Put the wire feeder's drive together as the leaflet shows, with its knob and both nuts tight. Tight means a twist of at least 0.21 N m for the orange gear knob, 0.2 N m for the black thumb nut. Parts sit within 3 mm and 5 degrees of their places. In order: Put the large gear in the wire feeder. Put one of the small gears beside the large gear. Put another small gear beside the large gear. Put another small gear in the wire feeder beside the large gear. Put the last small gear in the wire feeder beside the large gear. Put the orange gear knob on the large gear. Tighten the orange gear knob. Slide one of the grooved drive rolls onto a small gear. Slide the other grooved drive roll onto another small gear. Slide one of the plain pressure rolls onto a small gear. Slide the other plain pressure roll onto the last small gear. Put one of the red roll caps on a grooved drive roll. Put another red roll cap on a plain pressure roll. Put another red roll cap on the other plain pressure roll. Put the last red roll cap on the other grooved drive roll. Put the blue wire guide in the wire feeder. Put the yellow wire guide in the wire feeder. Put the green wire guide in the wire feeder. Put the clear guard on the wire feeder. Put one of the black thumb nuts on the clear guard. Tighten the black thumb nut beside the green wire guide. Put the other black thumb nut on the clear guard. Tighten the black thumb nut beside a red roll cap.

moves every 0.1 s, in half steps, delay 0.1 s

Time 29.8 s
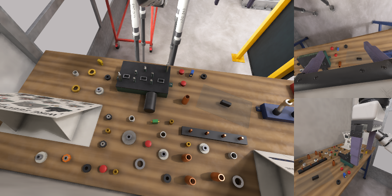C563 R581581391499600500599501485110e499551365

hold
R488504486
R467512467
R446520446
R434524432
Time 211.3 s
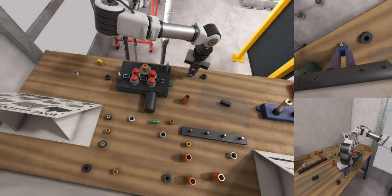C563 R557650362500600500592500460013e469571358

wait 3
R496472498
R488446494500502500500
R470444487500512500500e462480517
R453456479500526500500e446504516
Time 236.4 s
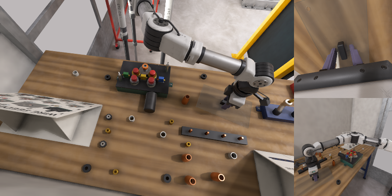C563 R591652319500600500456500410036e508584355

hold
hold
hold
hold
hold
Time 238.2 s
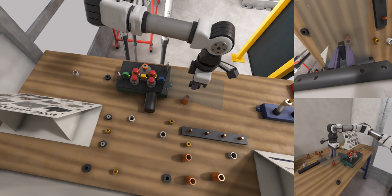C563 R540623329500600499471499404015e456564364

R382478557502488500500
R384478557502490500500
R384480559500490502500
R386482559500490502500
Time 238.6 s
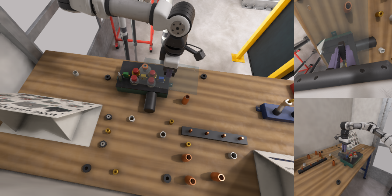C563 R518618340500600499478499402015e438562375

R395488553502490500500
R411498545502492500500
R441518530
R470532515
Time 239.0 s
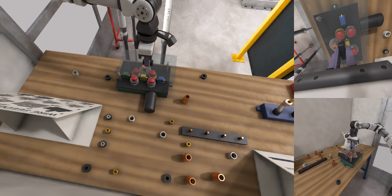C563 R497618351500600499485499401015e418565396

R490526506
hold
R500498500500498500500
hold
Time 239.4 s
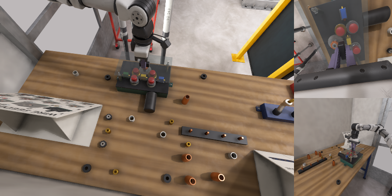C563 R495621352500600500485500401015e416567397

R500500500500500500500
hold
R498504500
R498506498
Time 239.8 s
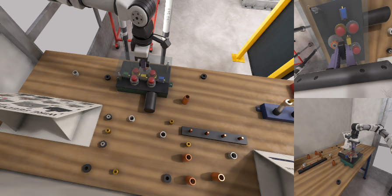C563 R495622352500600500485500401015e416567397

R498510498
R498510500
R500510500
R500510500
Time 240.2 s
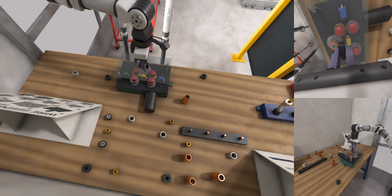C563 R495624352500600500485500401015e416568396

R500510500
R500510500
R500510500
R500508500
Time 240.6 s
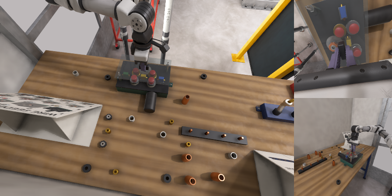C563 R495626352500600500485500401015e416569396

R500504500
hold
hold
R500500500500500500500
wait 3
R500500500500500500510
R500500500500500500508
hold
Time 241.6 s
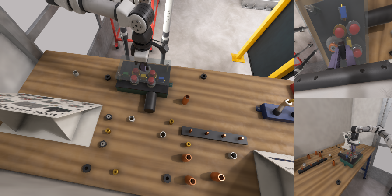C563 R495627352501600500485500401015e416570396

hold
hold
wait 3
R498474498500500502500
R494450492500498502523
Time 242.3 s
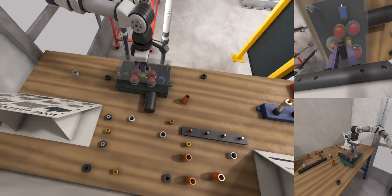C563 R495627352501600500485500401023e416570396

R475450471500486506500
R454470447500474512500
R442494430500470514500
R438512426498468514500
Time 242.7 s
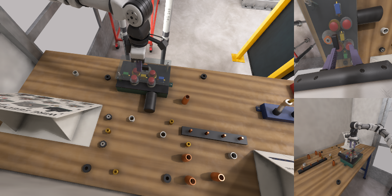C563 R488618343494600500498500400046e417567395

R438522426498466516500
R438524424496466516500
R438524422494468514500
R438524424494468514500
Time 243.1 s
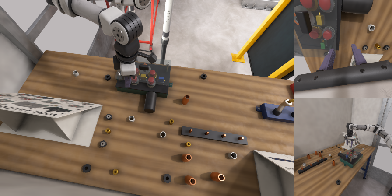C563 R474622327484599496523500403046e418570392

R438524424494466516500
R440526422492466516500
R442530424490468514500
R448538431490470512500
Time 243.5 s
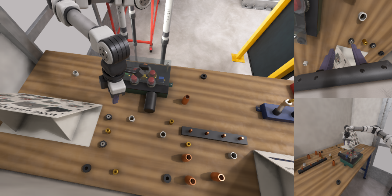C563 R461627311475596488546501411046e419573389

R465546453492476508500
R481548475494484506500
R494532490
hold
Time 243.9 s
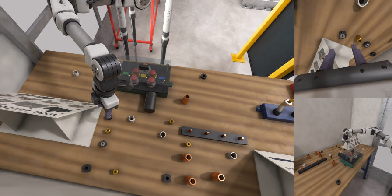C563 R454637302472594480559500419046e419577389

R500500500
hold
R500504500
R504524500
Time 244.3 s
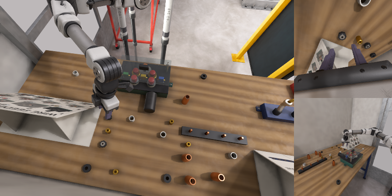C563 R454637302472594480559500419046e419577389

R506546500
R506554500
R504550500
R500540500
